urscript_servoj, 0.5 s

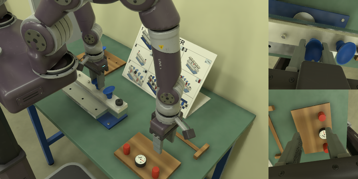R joints 64 36 34 99 0 10 -154, 210 -495 173, 0 0 -100, -100 0 0, 50. L joints -54 33 47 86 0 14 54, 267 -98 159, 0 0 -100, 0 -100 0, 32. Torso joints 936. Base. Camera -219 -786 838, 54 53 -65, 70 -71 0
servoj([1.1147, 0.6333, 0.6016, 1.7240, 0.0066, 0.1811, -2.6959]) # right
rq_move(120) # right
servoj([-0.9447, 0.5805, 0.8148, 1.4934, 0.0012, 0.2501, 0.9453]) # left
rq_move(167) # left
set_torso([0.936])
set_base([0.000, 0.000, 0.0000])

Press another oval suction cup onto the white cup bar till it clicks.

servoj([-0.9441, 0.5957, 0.8177, 1.4839, 0.0003, 0.2418, 0.9456]) # left
rq_move(185) # left
set_base([0.000, 0.000, 0.0001])
